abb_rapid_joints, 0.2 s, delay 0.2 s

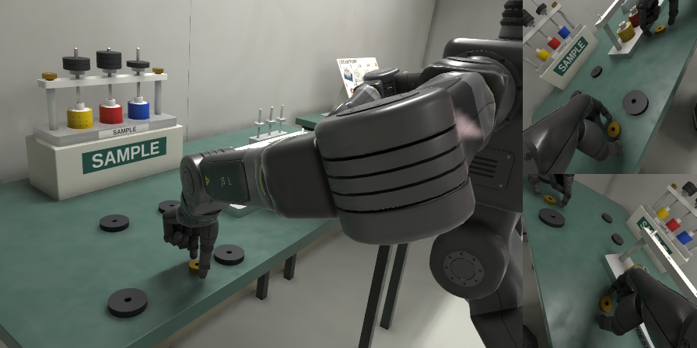R joints 79 16 -102 115 37 -68 74, 364 77 870, 0 0 -100, 80 60 0, 28, tips 15 17 124, 15 77 126, 6 43 75, -10 40 66, -22 40 59. L joints 92 100 -115 121 82 -32 -9, 329 391 871, 0 0 -100, -87 49 0, 27, tips 15 -17 124, 16 -76 125, 6 -44 75, -10 -40 66, -21 -39 60. Torso joints 309. Base. Camera -119 847 1272, 55 -76 -35, -79 -61 9
T_ROB_R: MoveAbsJ [79.3,16.1,-102.0,115.0,36.7,-68.0,74.2], vmax, fine, tool0;
T_ROB_R: g_MoveTo 27.7;
T_ROB_R: Set_thumb [14.9,17.2,124.5];
T_ROB_R: Set_index [15.2,76.7,125.5];
T_ROB_R: Set_middle [6.2,43.2,74.6];
T_ROB_R: Set_ring [-9.9,40.2,65.8];
T_ROB_R: Set_little [-21.5,39.5,59.5];
T_ROB_L: MoveAbsJ [92.3,99.8,-115.4,121.2,82.2,-32.5,-9.0], vmax, fine, tool0;
T_ROB_L: g_MoveTo 27.5;
T_ROB_L: Set_thumb [15.3,-17.3,124.5];
T_ROB_L: Set_index [15.6,-76.0,125.5];
T_ROB_L: Set_middle [6.3,-43.6,74.6];
T_ROB_L: Set_ring [-10.0,-40.0,65.7];
T_ROB_L: Set_little [-21.2,-38.5,59.6];
Set_torso [309.3];
Set_base [0.0,0.0,0.0];

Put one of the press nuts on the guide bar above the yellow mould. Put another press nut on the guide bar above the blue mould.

T_ROB_R: MoveAbsJ [79.0,16.4,-102.1,115.0,36.3,-67.8,74.2], vmax, fine, tool0;
T_ROB_R: g_MoveTo 27.5;
T_ROB_R: Set_thumb [15.0,17.4,124.5];
T_ROB_R: Set_index [15.1,76.1,125.7];
T_ROB_R: Set_middle [6.2,43.2,74.7];
T_ROB_R: Set_ring [-9.9,40.2,65.6];
T_ROB_R: Set_little [-21.2,39.5,58.8];
T_ROB_L: MoveAbsJ [92.2,99.8,-115.5,121.2,81.9,-32.3,-8.8], vmax, fine, tool0;
T_ROB_L: g_MoveTo 27.7;
T_ROB_L: Set_thumb [15.3,-17.5,124.5];
T_ROB_L: Set_index [15.6,-76.2,125.5];
T_ROB_L: Set_middle [6.3,-43.6,74.7];
T_ROB_L: Set_little [-21.0,-38.4,59.6];
